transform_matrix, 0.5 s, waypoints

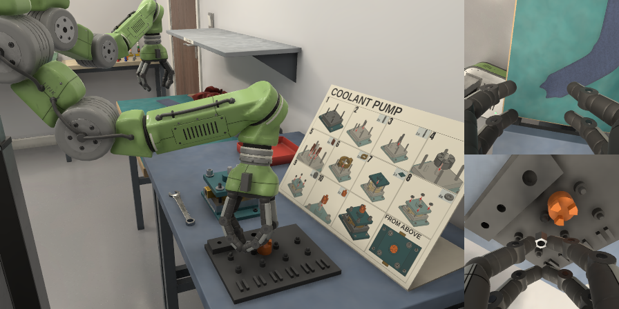R 476 -295 52, -17 -30 -94, 88 -48 0, 8, tips 18 -12 146, 18 12 146, -18 6 144, -18 -6 144. L 296 560 170, 0 0 -100, 92 39 0, 55, tips 19 35 146, 18 -36 146, -18 -35 147, -18 35 146. Base. Camera 369 -899 481, 13 92 -38, 99 -14 -1
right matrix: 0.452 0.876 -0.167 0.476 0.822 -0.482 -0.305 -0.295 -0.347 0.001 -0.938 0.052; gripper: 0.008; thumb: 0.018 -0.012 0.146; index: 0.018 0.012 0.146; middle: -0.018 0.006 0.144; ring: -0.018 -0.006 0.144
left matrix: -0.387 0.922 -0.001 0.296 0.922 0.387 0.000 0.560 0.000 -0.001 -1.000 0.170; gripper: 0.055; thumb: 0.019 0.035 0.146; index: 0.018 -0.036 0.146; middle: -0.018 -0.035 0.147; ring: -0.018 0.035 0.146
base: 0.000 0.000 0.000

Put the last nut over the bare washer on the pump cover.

right matrix: -0.217 0.973 0.079 0.484 0.913 0.231 -0.335 -0.262 -0.344 0.000 -0.939 0.068; gripper: 0.000; thumb: 0.018 0.002 0.140; index: 0.018 -0.007 0.137; middle: -0.018 -0.006 0.138; ring: -0.018 0.006 0.138
left matrix: -0.387 0.922 0.000 0.296 0.922 0.387 0.000 0.561 0.000 -0.001 -1.000 0.170
